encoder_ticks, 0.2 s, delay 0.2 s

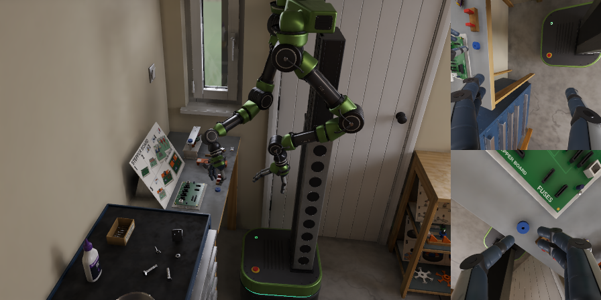R joints -40 13 62 38 -79 78, 376 106 870, 3 -3 -100, 68 -73 4, 37, tips 0 -27 146, 12 27 147, -12 26 147. L joints -9 -54 120 4 -83 1, 114 202 926, 38 -11 -92, -92 8 -39, 126, tips 0 75 145, 12 -74 147, -12 -74 147. Torso joints 841. Base. Camera 201 1791 2083, 7 -85 -52, -100 -8 0
1595,2192,2748,2484,1146,2932,37,0,-27,146,12,27,147,-12,26,147,1944,1429,3415,2096,1108,2054,126,0,75,145,12,-74,147,-12,-74,147,841,0,0,2048

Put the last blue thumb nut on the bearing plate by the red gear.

1588,2242,2589,2503,1235,2865,41,0,-29,146,12,29,147,-12,29,147,1941,1429,3415,2097,1108,2057,126,0,75,145,12,-74,147,-12,-74,147,841,0,0,2048
